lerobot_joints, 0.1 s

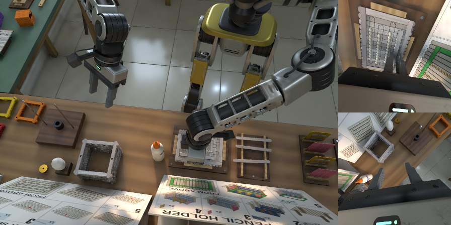R joints 114 55 -109 105 -102 82 -107, 510 -297 205, 38 -20 -90, -40 -92 4, 58. L joints 91 -1 -115 56 -75 70 -25, 525 -9 25, 0 0 -100, 98 20 0, 9. Torso joints 380. Base. Camera 809 28 807, -45 -19 -87, -34 94 -3
{"right_j1.pos": 113.7, "right_j2.pos": 54.8, "right_j3.pos": -108.9, "right_j4.pos": 105.0, "right_j5.pos": -101.6, "right_j6.pos": 81.6, "right_j7.pos": -107.0, "right_grip.pos": 53, "left_j1.pos": 90.5, "left_j2.pos": -0.9, "left_j3.pos": -115.1, "left_j4.pos": 55.6, "left_j5.pos": -74.8, "left_j6.pos": 69.6, "left_j7.pos": -24.9, "left_grip.pos": 8, "t1.pos": 379.8, "forward.pos": 0.0, "left.pos": 0.0, "turn_left.pos": 0.0}

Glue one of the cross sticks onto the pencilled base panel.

{"right_j1.pos": 113.6, "right_j2.pos": 54.8, "right_j3.pos": -108.9, "right_j4.pos": 105.0, "right_j5.pos": -101.6, "right_j6.pos": 81.6, "right_j7.pos": -107.0, "right_grip.pos": 53, "left_j1.pos": 90.4, "left_j2.pos": -0.9, "left_j3.pos": -115.2, "left_j4.pos": 55.5, "left_j5.pos": -74.8, "left_j6.pos": 69.5, "left_j7.pos": -24.7, "left_grip.pos": 8, "t1.pos": 379.7, "forward.pos": 0.0, "left.pos": -0.1, "turn_left.pos": 0.0}
